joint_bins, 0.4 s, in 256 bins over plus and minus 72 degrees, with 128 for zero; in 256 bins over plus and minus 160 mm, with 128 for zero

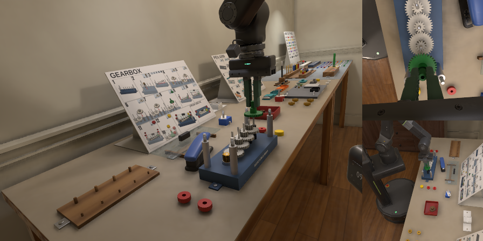R joints 38 29 106 0 45 84, 325 -289 139, 0 0 -100, 84 -54 0, 11. Torso joints 471. Base. Camera 437 336 287, 14 -95 -28, -99 -11 -12

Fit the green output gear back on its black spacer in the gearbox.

128 130 129 128 125 128 0 128 128 128 128
